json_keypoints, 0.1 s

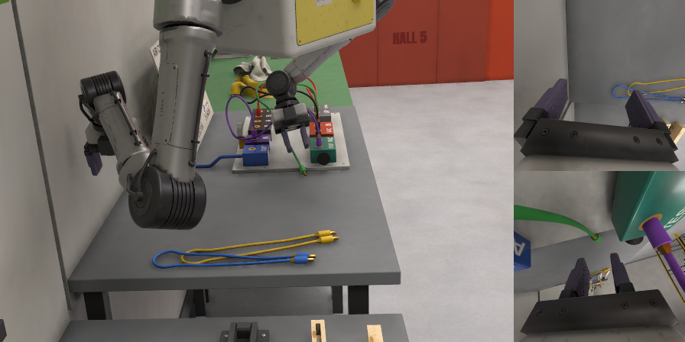R 258 -334 75, -50 33 -80, -72 -68 17, 36. L 308 223 188, 13 -20 -97, -86 -51 -1, 94. Base. Camera -772 1081 665, 60 -72 -35, -78 -62 -6
{"right": {"points": [317.8, -374.1, 171.3, 277.6, -315.1, 70.8, 237.7, -352.9, 80.1]}, "left": {"points": [291.8, 246.9, 304.7, 258.4, 193.8, 187.5, 356.8, 251.4, 188.9]}, "base": [0.0, 0.0, 0.000]}

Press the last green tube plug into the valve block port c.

{"right": {"points": [309.3, -366.1, 145.2, 259.4, -307.8, 50.6, 229.5, -336.0, 58.2]}, "left": {"points": [291.5, 246.8, 304.8, 258.2, 193.7, 187.7, 356.6, 251.3, 189.1]}, "base": [0.1, 0.0, 0.000]}
